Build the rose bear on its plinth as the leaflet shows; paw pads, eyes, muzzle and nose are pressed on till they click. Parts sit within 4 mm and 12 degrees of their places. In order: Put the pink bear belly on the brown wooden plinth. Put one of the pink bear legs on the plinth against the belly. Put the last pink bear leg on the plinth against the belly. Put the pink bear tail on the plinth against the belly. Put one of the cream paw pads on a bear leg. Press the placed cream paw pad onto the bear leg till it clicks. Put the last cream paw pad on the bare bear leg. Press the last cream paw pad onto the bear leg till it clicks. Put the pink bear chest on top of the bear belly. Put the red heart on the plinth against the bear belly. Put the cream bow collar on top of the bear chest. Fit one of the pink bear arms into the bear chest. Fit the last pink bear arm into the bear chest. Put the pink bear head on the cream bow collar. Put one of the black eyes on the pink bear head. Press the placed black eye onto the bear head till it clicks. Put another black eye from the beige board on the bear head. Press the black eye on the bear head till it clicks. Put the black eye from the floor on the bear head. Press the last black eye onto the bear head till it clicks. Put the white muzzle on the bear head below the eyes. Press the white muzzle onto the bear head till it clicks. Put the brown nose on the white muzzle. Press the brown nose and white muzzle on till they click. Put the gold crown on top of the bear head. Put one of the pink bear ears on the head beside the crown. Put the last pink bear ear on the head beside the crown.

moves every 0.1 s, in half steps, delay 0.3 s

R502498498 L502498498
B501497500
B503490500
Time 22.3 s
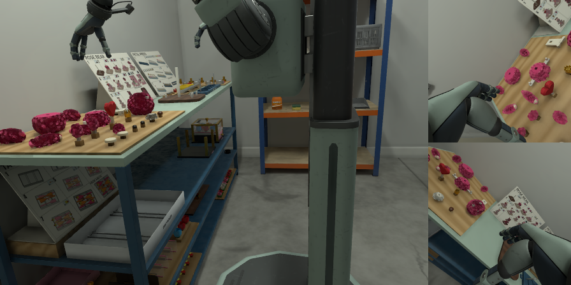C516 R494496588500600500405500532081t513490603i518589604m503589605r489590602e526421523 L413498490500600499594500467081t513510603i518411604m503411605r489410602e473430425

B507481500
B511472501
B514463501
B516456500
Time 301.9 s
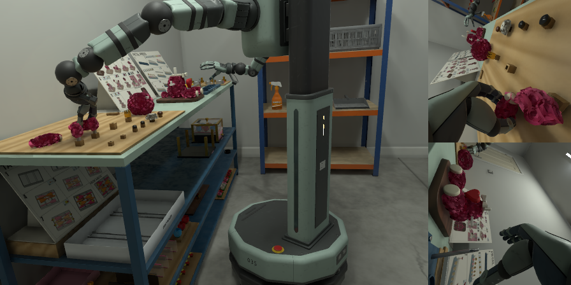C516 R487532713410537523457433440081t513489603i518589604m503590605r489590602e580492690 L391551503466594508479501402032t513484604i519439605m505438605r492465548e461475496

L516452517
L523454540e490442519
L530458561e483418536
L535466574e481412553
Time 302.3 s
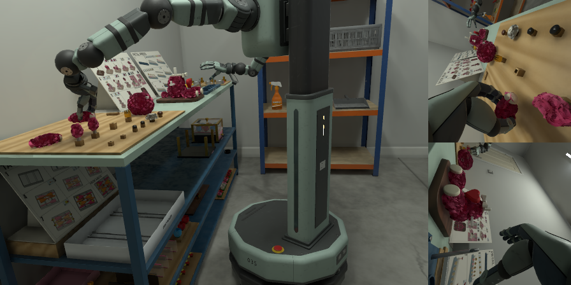C516 R487532713410537523457433440081t513489603i518589604m503589605r489590602e580492690 L392543504466594508479500402032t513484604i519439605m505438605r492464547e461471496

L536476582e485418563
L537478584
L537476584500502498500
L535474584
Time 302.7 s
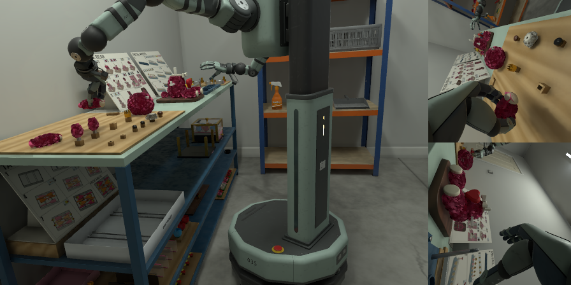C516 R487532713410537523457433440081t513489603i518589604m503589605r489590602e580492690 L398535518465594508479501402032t513484604i519439605m505439605r492464547e458455504

L531474587
L533474587
L533472587500502500500
L533470587
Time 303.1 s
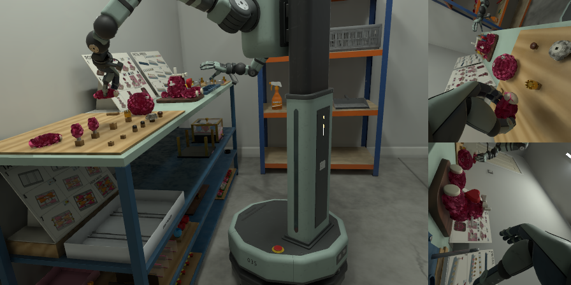C516 R487532713410537523457433440081t513489603i518589604m503589605r489590602e580492690 L405530537466594508479500402032t513484604i519439605m505439605r492464547e457439518

L533472587
L533474587
L533476587502502500500
L534480589
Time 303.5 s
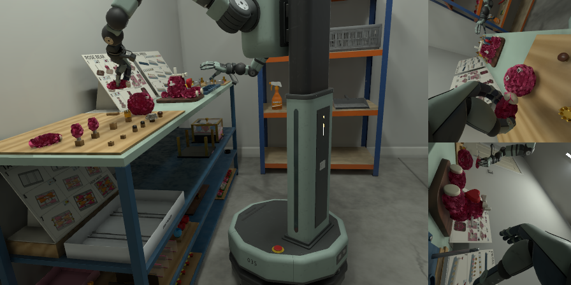C516 R487532713410537523457433440081t513489603i518589604m503590605r489590602e580492690 L411524557466594508478500402032t513484604i519439605m505439605r492464547e459429532

L536484588
L539486584e525478538
L539484584e526480535
L537482584500502502500e526484545
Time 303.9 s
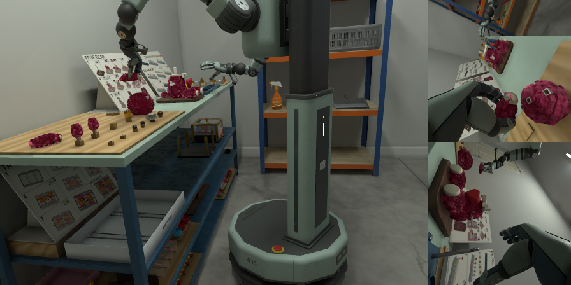C516 R487532713410537523457433440081t513489603i518589604m503589605r489590602e580492690 L418520577466594508478501403032t513484604i519439605m505439605r492464547e464422545

L537484586
L537486586
L537486586
L537488586
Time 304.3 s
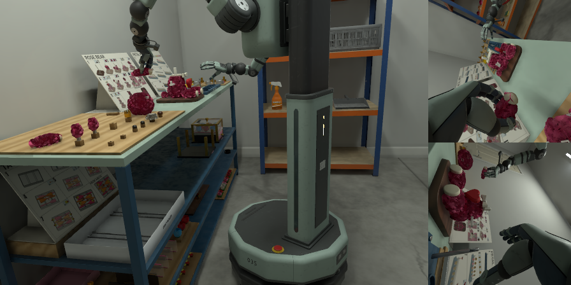C516 R487532713410537523457433440081t513489603i518589604m503590605r489590602e580492690 L426516597466594509477500403032t513483604i519439605m505439605r492464547e470417554

L537488586502502500500
L537486584
L535484586
L535482586
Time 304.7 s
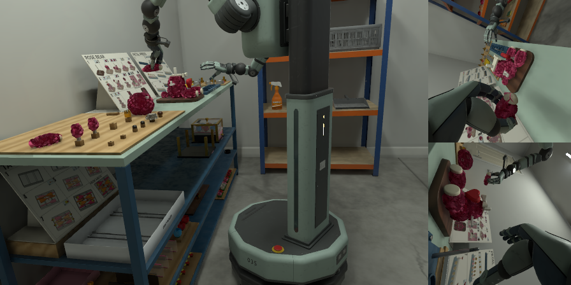C516 R487532713410537523457433440081t513489603i518589604m503589605r489590602e580492690 L434514616466594509477500403032t513483604i519439605m505439605r492464547e477415566

L537482586500502500500
L537484586
L537486586
L537488584
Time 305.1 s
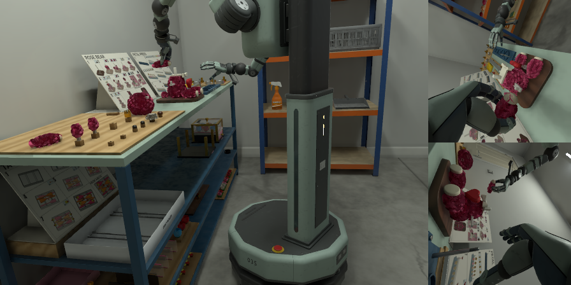C516 R487532713410537523457433440081t513489603i518589604m503590605r489590602e580492690 L442510636466594509476501403032t513483604i519439605m505439605r492464547e485416576

L534488583
L531490585e501528533
L527494586e488534529
L521498587e485544534
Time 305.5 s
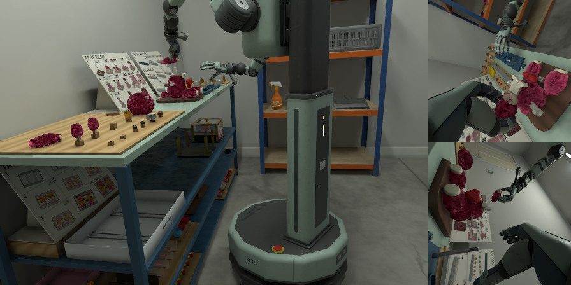C516 R487532713410537523457433440081t513489603i518589604m503589605r489590602e580492690 L450508656466594509475500403032t513483604i519439605m505439605r492464547e491419586

L518502584e484552538
L517508570e490552537
L515512552
L512512536
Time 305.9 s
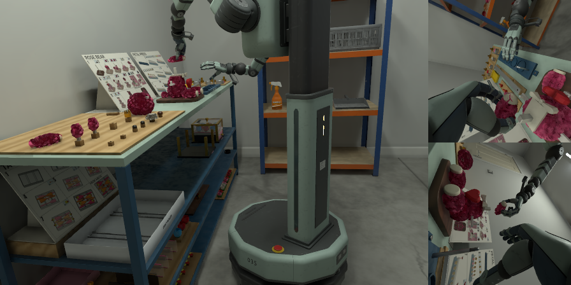C516 R487532713410537523457433440081t513489603i518589604m503589605r489590602e580492690 L455507677466594509475500403032t513483604i519439605m505439605r492464547e490426593

L509510525
L505508515i500508499r500499499e490528512
L505506511e487522507
hold
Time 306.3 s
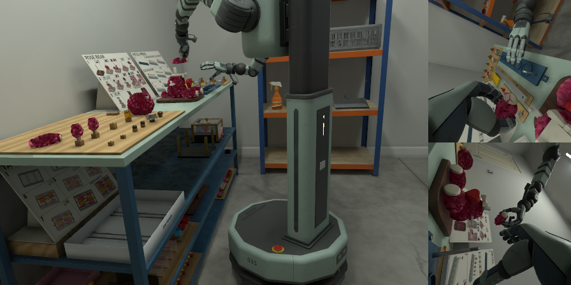C516 R487532713410537523457433440081t513489603i518589604m503590605r489590602e580491690 L458510688466594509475500403032t513483604i519439605m505439605r492464547e490435599

L500500498
hold
hold
L501498496
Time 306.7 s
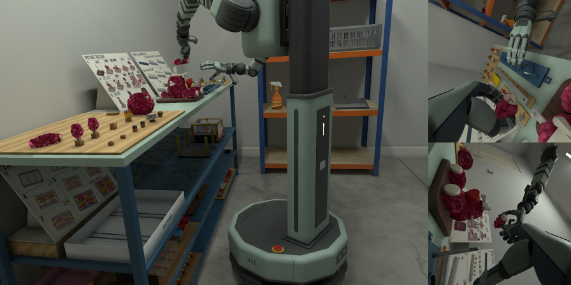C516 R487532713410537523457433440081t513489603i518589604m503589605r489590602e580491690 L459511691466594509475501403032t513483604i520439605m505439605r492463546e489438601

hold
L501506496500502502500
L501516496
L503530497499502504500
L506540499499502506500e494526511
L508546498499502506500e488530509
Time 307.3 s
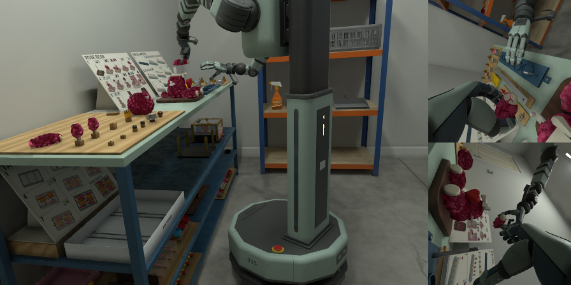C516 R487532713410537523457433440081t513489603i518589604m503589605r489590602e580491690 L459513691466593510474500403032t513483604i520439605m505439605r492463546e489438601

L505546497e486534509
L503542495500500502500e490532508
L501530496
L501518496
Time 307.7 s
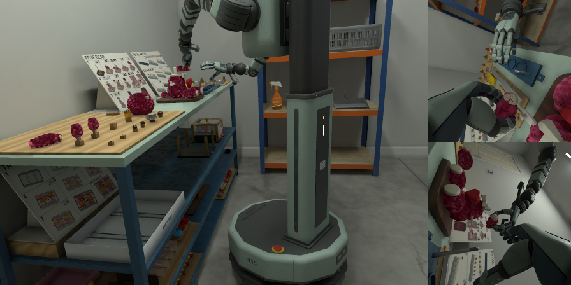C516 R487532713410537523457433440081t513489603i518589604m503589605r489590602e580491690 L460522691462592509473499404032t513483604i520439605m505439605r492463546e488442603

L501512496
L499506496
hold
hold
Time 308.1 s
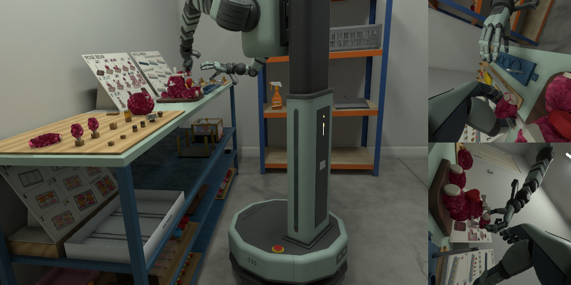C516 R487532713410537523457433440081t513489603i518589604m503589605r489590602e580491690 L460528691462592509473499404032t513483604i520439605m505439605r492463546e486447604

hold
hold
hold
L498498492
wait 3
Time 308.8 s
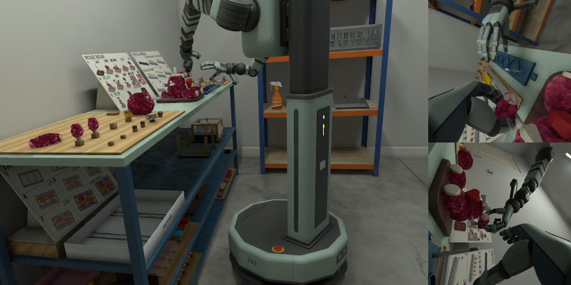C516 R487532713410537523457433440081t513489603i518589604m503589605r489590602e580491690 L460529691462592509473499404032t513483604i520439605m505439605r492463546e486447604

L500498498500500502500
L498500498
hold
L499502496
L499504496
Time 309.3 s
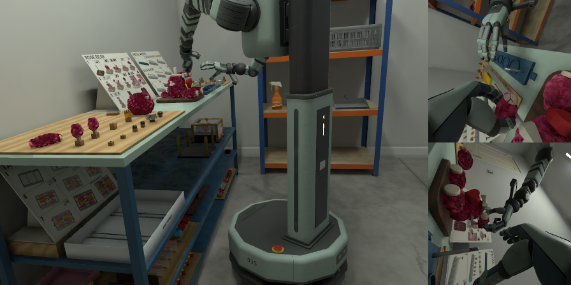C516 R487532713410537523457433440081t513489603i518589604m503589605r489590602e580491690 L459529690461592509473498404032t513483604i520439605m505439605r492463546e486447604

L499504496
L501506496
L501508496
L501510496
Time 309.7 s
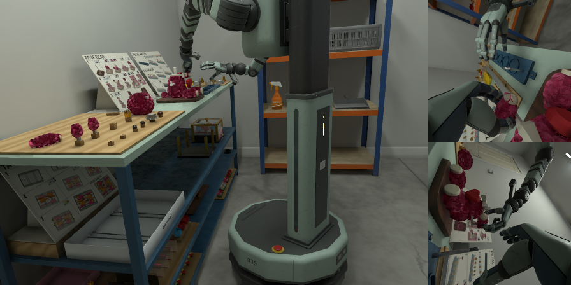C516 R487532713410537523457433440081t513489603i518589604m503589605r489590602e580491690 L459530690461592509473498404032t513483604i520439605m505439605r492463546e486448604

L500506498t502484497m499509498
hold
hold
hold
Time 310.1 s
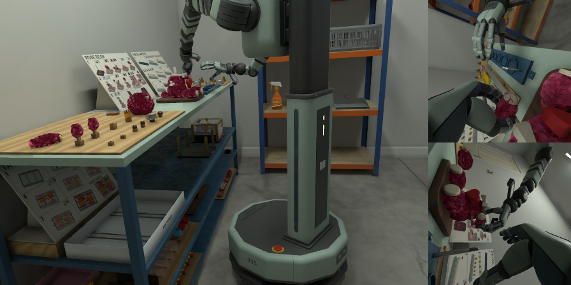C516 R487532713410537523457433440081t513489603i518589604m503589605r489590602e580491690 L459532690461592509473498404032t513483604i520439605m505439605r492463546e486449604

L501500496
L503504495
L503504495
L501504496
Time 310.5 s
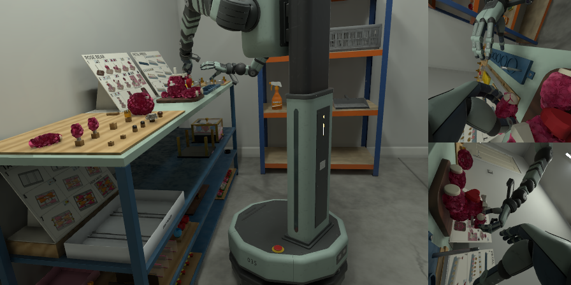C516 R487532713410537523457433440081t513489603i518589604m503589605r489590602e580491690 L459532690461592509473498404032t513484604i520439605m505439605r492463546e486449605

hold
hold
hold
Lt500492499i500504499m500504499
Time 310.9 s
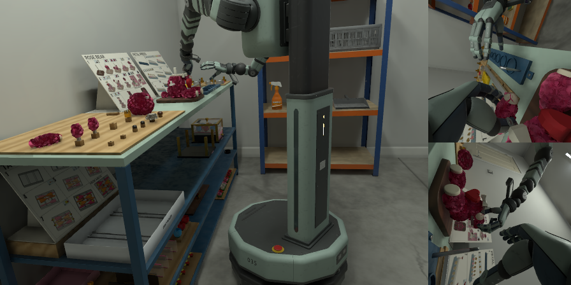C516 R487532713410537523457433440081t513489603i518589604m503590605r489590602e580491690 L459533690461592509473498404032t513484604i520439605m505439605r492463546e486450605

Lt500501500i500501500m500501500
Li500499500m500499500
Li500499500
Lt501500500i500499500m500499500
Lt500501500i500498500m500499500
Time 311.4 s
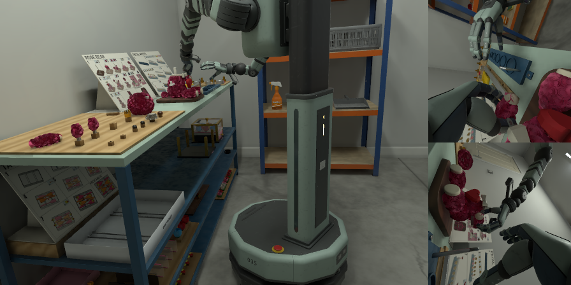C516 R487532713410537523457433440081t513489603i518589604m503589605r489590602e580491690 L459533690461592509473498404034t513485605i520439605m505438605r492463546e486450605

Lt500505500i500494500m500495500
Lt500506500i500493500m500493500r500501504
Lt500504500i500495500m500495500r500501505
Lt500501500r500500505
Lt499501500r500501504
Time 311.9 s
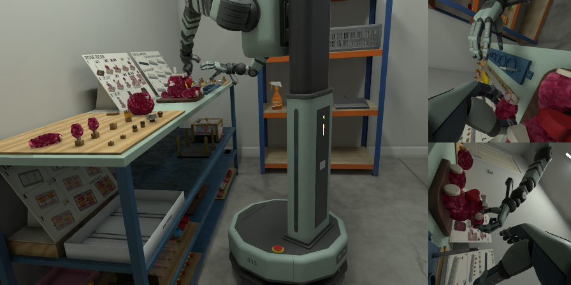C516 R487532713410537523457433440081t513489603i518589604m503590605r489590602e580491690 L459533690461592509473498404038t513487605i520436606m505436605r492463546e486450605

Lr500501504
L499494496
L499486496r500501502
L501476496
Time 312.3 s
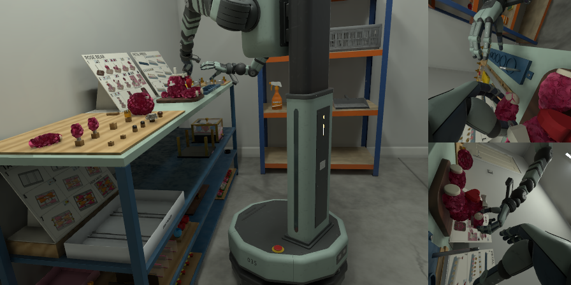C516 R487532713410537523457433440081t513489603i518589604m503589605r489590602e580491690 L459533690461592509473498404046t513489605i520431605m505431605r492464552e486450605

L502466498
L501448494
L500432490
L499424478
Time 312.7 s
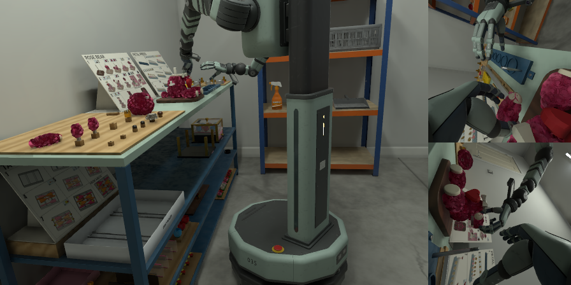C516 R487532713410537523457433440081t513489603i518589604m503589605r489590602e580491690 L459531690461592509473498404046t513490605i520431605m505431605r492466555e486448604

L497428460500498500500
L489444439
L477470421502496500500
L466488411500494500500
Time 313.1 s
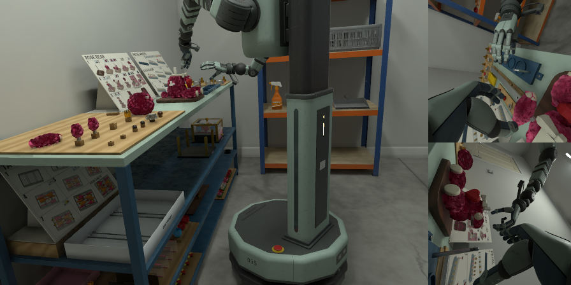C516 R487532713410537523457433440081t513489603i518589604m503589605r489590602e580491690 L459517688461591509473498404046t512490605i520431605m505431605r492466555e487438600

L461496408500494500500
L462500410500496500500e468474446
L462502410500496498500
L460502411500494498500
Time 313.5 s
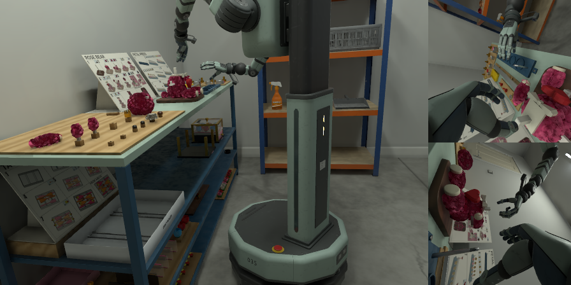C516 R487532713410537523457433440081t513489603i518589604m503589605r489590602e580492690 L455510672460591509476499403046t512490605i520431605m505431605r492466555e486425589

L460502411500494500500
L462500410500494500500
L461500408500492500500
L461500406500488500500
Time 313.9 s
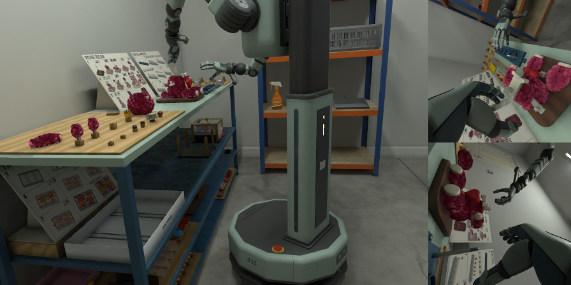C516 R487532713410537523457433440081t513489603i518589604m503589605r489590602e580492690 L446510653461592508480499402046t512490605i520431605m505431605r492466555e479419576

L463502408500486498500
L466504409500484498500
L465506407500482498500
L465506405500480500500
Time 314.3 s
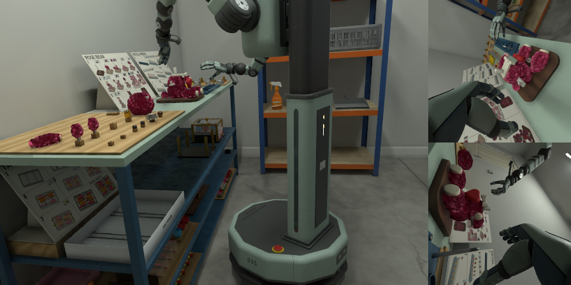C516 R487532713410537523457433440081t513489603i518589604m503589605r489590602e580492690 L438510633460592505487500401046t512490605i520431605m505431605r492466555e476415563

L463506406500480500500
L463504406500480498500
L465502407500480498500
L468504409500480500500
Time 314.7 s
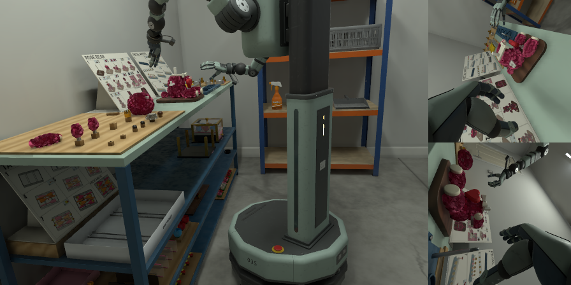C516 R487532713410537523457433440081t513489603i518589604m503590605r489590602e580492690 L430512612461592500500500400046t512490605i520431605m505431605r492466555e473414550

L468506409500480500500
L466506409500480498500
L465506407500480498500e503502477
L465508407500480500500e503498505
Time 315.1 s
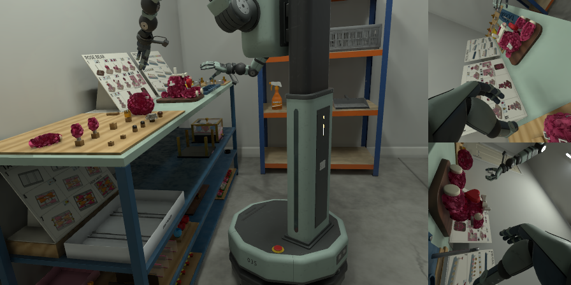C516 R487532713410537523457433440081t513489603i518589604m503589605r489590602e580492690 L422513591462592495515501401046t512490605i520431605m505431605r492466555e473414537

L466508409500480500500e495500524
L464510410500480500500e486506530
L462510410500480500500e480514529
L462510410500482498500e474520522
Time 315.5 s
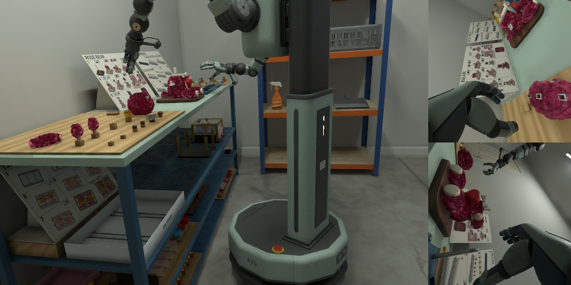C516 R487532713410537523457433440081t513489603i518589604m503590605r489590602e580492690 L415515571464593489530501405046t512490605i520431605m505431605r492466555e474414531

L464508410500484498500e474522495
L464512410500484500500e475528469
L462518410500486500500
L462520410500486500500
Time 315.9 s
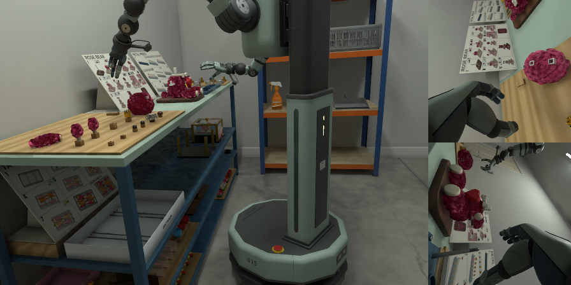C516 R487532713410537523457433440081t513489603i518589604m503589605r489590602e580492690 L406517551467593484544500410046t512490605i520431605m505431605r492466555e470416536

L464520412500486500500
L464520412500488500500
L463522414500488500500
L461522414500486500500
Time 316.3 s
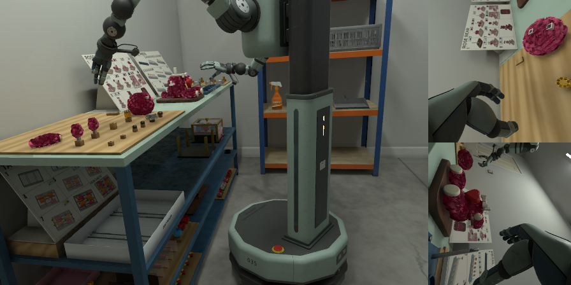C516 R487532713410537523457433440081t513489603i518589604m503589605r489590602e580492690 L398521531470593481554500416046t512490605i520431605m505431605r492466555e465423527

L459518415500486500500
L459516415500488500500
L463516414500488500500
L465520416500488500500
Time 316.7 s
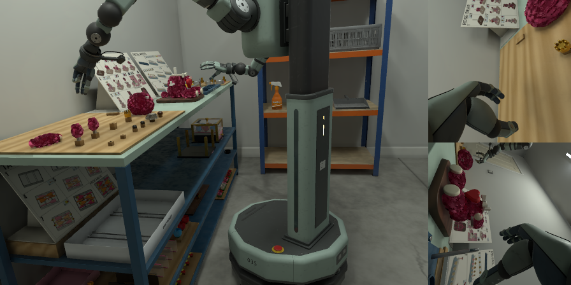C516 R487532713410537523457433440081t513489603i518589604m503589605r489590602e580492690 L389526511472594478562500422046t512490605i520431605m505431605r492466555e461433517

L466524419500488502500
L472532439500490502500
L484540465
L494540483
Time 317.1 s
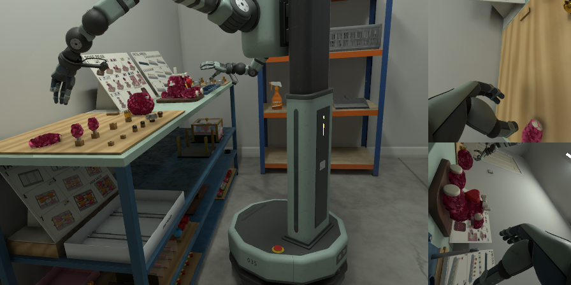C516 R487532713410537523457433440081t513489603i518589604m503589605r489590602e580492690 L380531492476594476569500428046t512490605i520431605m505431605r492466555e459447506

L500536492
L501528496
L502520498
L502512500500498500500
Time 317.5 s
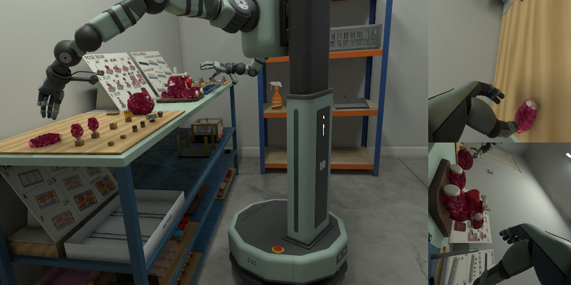C516 R487532713410537523457433440081t513489603i518589604m503589605r489590602e580492690 L376540482476594475572500431046t512490605i520431605m505431605r492466555e459462500

hold
hold
hold
hold
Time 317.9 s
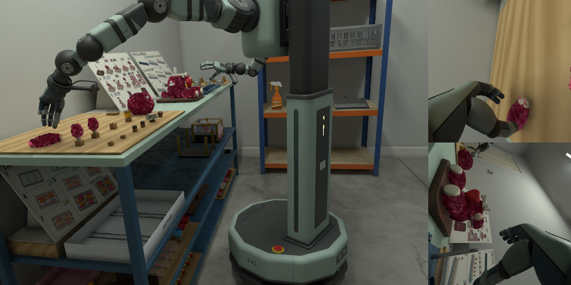C516 R487532713410537523457433440081t513489603i518589604m503589605r489590602e580492690 L376545482476594475573500431046t512490605i520431605m505431605r492466555e459467499

hold
L505496503
L507496505
hold
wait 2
